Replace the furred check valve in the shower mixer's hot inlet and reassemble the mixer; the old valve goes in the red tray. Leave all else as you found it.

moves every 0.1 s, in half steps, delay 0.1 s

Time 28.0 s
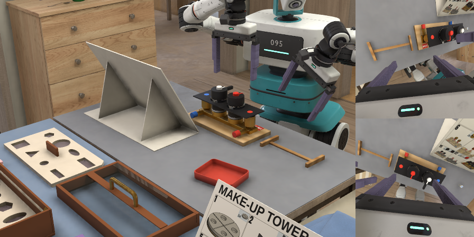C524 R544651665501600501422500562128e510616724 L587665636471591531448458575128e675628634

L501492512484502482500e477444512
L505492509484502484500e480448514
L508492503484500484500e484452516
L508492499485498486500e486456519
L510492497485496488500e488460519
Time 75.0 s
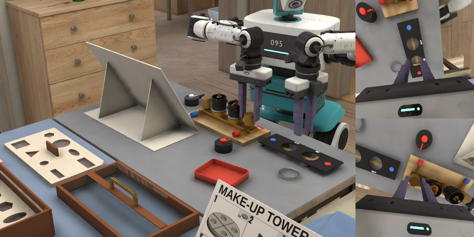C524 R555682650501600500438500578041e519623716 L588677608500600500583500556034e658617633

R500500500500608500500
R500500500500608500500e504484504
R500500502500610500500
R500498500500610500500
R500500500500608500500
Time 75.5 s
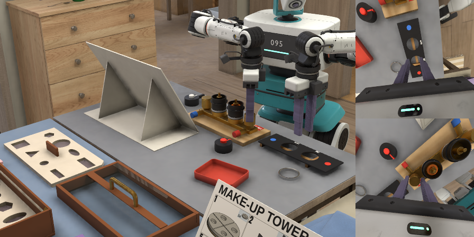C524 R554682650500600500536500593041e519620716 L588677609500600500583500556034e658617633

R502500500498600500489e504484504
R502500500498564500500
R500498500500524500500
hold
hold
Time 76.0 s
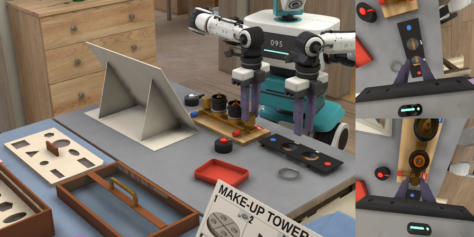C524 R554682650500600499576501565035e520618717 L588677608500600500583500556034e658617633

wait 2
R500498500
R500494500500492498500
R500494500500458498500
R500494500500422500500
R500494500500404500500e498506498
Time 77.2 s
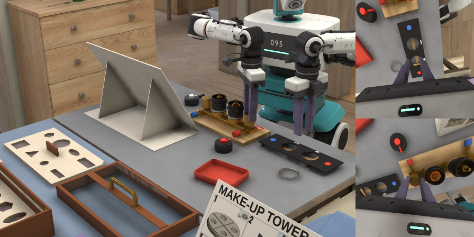C524 R555682650501600500461500592035e519622716 L588677608500600500583500556034e658617633

R500496500500402500500
R500496500500402500500e500504498
R500496498500400500500
R500496498500400500500
R500496498500402500500
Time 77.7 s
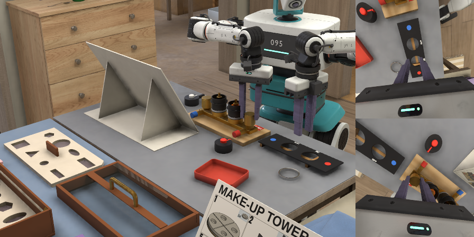C524 R555682650500600501403500523035e518625715 L588677609500600500583500556034e658617633

R500496498500408500500e500502502
R500498500500442500500
R500498502
hold
R500500500500500500500
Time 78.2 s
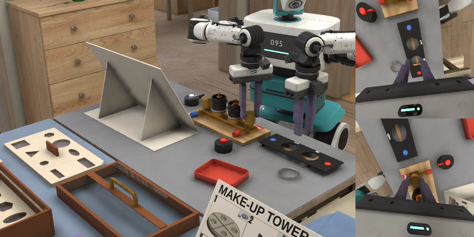C524 R555681650500600501402500479035e518625715 L588677608500600500583500556034e658617633

R500500500
hold
R500498500 L498500502
R500484502 L489500513
R500464502 L477500528
R496434504 L458502550
R487414509 L442502568e459484504
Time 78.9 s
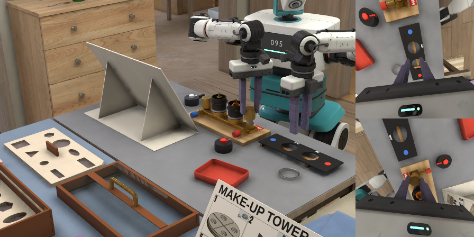C524 R554673650500600501402500479035e520622715 L583677615500600500583500556034e655617633

R465426528 L435502577e451480507
R445450546e453464547 L433502581e447484508
R429478561e431470563 L431502583e441486510
R422500568e422490568 L433500583e436486513
R421510574e422508570 L435502579e438486515
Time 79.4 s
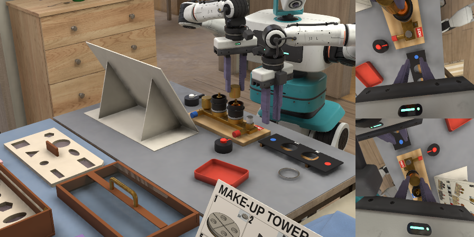C524 R541661662500600500402500479035e511614725 L566677635501600500583500556034e643613635

R421510574e430514573 L440504574e442490518
R422508572e441502578 L456502556e454494515
R422506570e451494583 L472502537e471496511
R424504570e455502582 L486502519
R422506572e459514580
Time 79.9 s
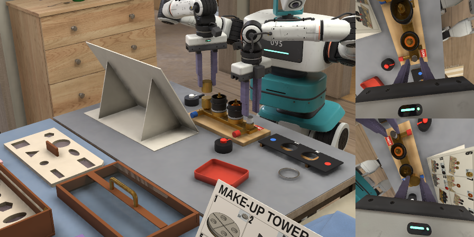C524 R518664684500600500402500479035e490615752 L554678650501600500583500556034e628610640

R422510572e463520580
R424514570e469522579
R428528567
R435546559
R453568541
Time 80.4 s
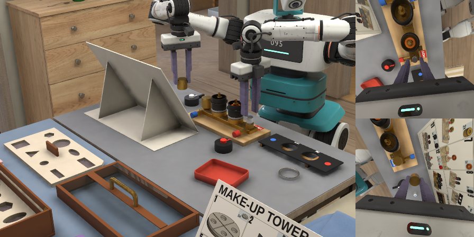C524 R498671702500600500402501479035e482623773 L554678650500600500583500556034e629610640

R474584521
R489586509
R498576502e495524511
R500554500
R498528500
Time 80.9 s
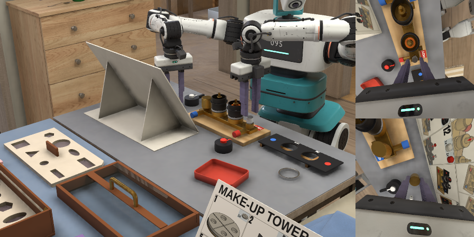C524 R494690706500600501402500479035e479631778 L554678650500600500583500556034e629610640

R500510500
hold
hold
hold
R500500500500500500517 L500512500
L500524498
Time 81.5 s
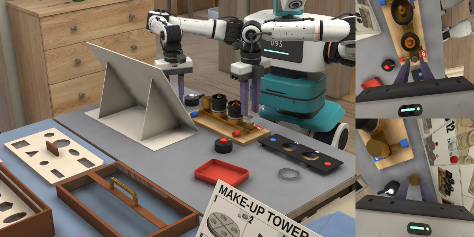C524 R494693706500600501402500479035e479632779 L554678650500600500583500556034e629610640

L500530498
L500528500500500500482
L500520500
L500510500
hold
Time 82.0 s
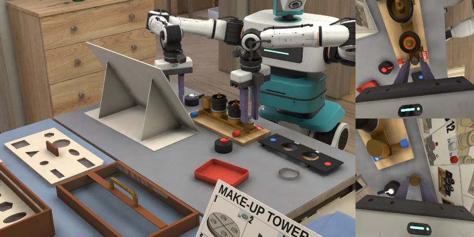C524 R494693706500600501402500479035e479632779 L554685650500600500583500555030e628613638

hold
hold
hold
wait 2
R500488502 L500484500
R498470502 L500466498
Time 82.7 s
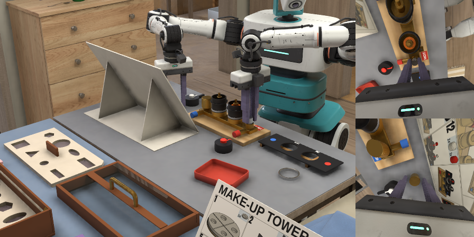C524 R494692706500600501402500479052e479632779 L554684650500600500583500556021e628613638

R495446510 L502442486e505476511
R492434521500502500479 L501430468e507474511
R481462548500504500500 L504462442e508496499
R472502571500506500500 L507506416e507518489
R471528581500508500500 L509532402e506528485
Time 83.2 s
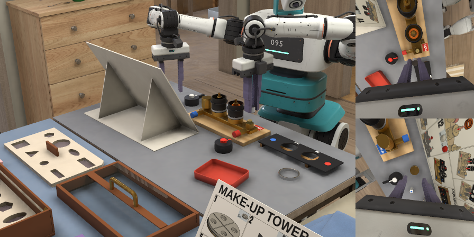C524 R490682716500600500402500482033e480631789 L555674638500600501583499555021e630611639

R475532578502506500500 L507538402e502530484
R482526558502504500500 L507540402e496532485
R488516535 L507542400e491534489
R494508517502502498500 L507542400e483534492
L506542408
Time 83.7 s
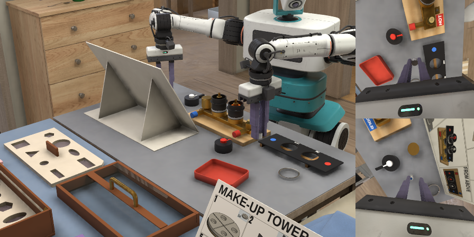C524 R486688729500600500401500485031e482636802 L556684613501600501583499556021e629618636

L504550430
L503556458
L500544480
L498526496
L500510500
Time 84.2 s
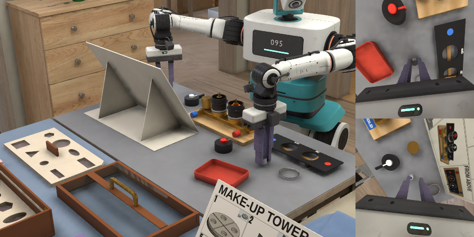C524 R486688729500600501401501486031e482636803 L557696600500600500583500555021e624628634

L500504500
hold
hold
R510508501 L500502502500500500517
R518516504
R516524504
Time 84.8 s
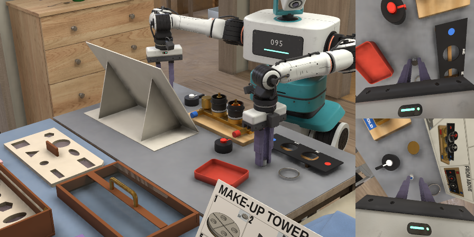C524 R486688729500600501401501486031e482636803 L557697600500600500583500556021e625628634

R510526501500500500479
R504518500
R502508500
R500504500
hold
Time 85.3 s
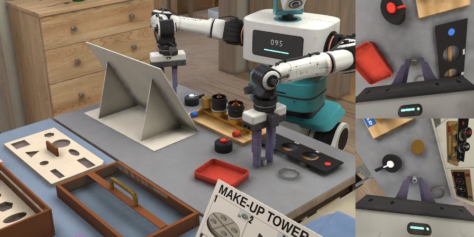C524 R489694730500600501401501486017e482637804 L557697600500600500583500556038e625628634

R500500500
hold
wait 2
L500486498
L498466500
L497440510e493470509
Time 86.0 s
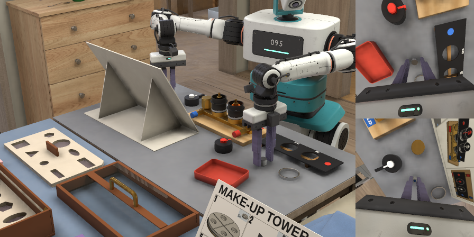C524 R489694730500600501401501486014e482637804 L557693600500600500583500556038e624627634

L497426524500500500490e501458512
L496442554e515460508
L493470582
L494490596
L495498602
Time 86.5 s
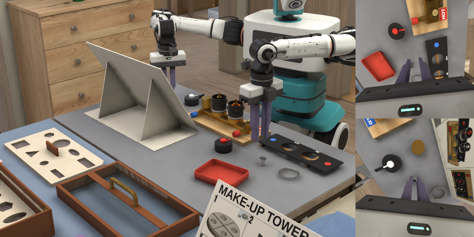C524 R489694730500600501401501486014e482638804 L556681617500600499583500555028e629618636

L495502604e511480505
L491504604e501480508
L491502600e493482509
L492500590e491484511
L495500568
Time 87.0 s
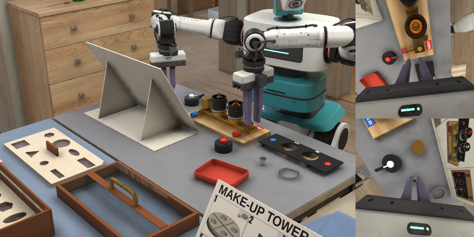C524 R489694730500600501401501486014e482637804 L554682642500600499583500556028e630613638

L497502546
L498502522
L499500506
L500500500
hold
L500502500
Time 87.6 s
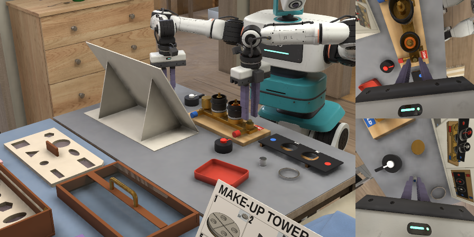C524 R489694730500600501401501486014e482638804 L554682650500600500583500556028e628612639

L500508500
L500516500
L500520500
L500518500500500500482
L500512500
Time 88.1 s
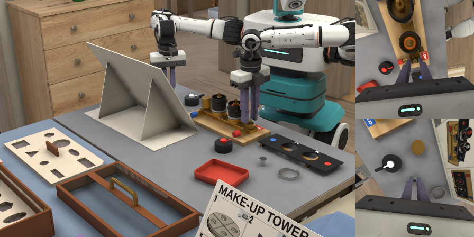C524 R489694730500600501401501486014e482638804 L554686650500600500583500555028e628613638

L500508502
hold
L500500500
hold
hold
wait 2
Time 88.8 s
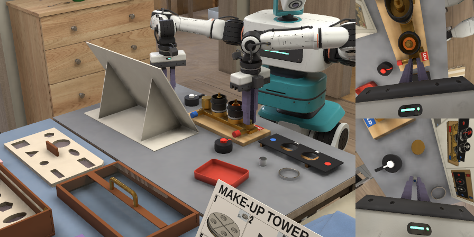C524 R489694730500600501401501486014e482638804 L554687650500600500583500555014e628614638

L500484500
L500464500
L498436500e500470514
L495416493498504500500e496464520
L487426468494516499500e486476519
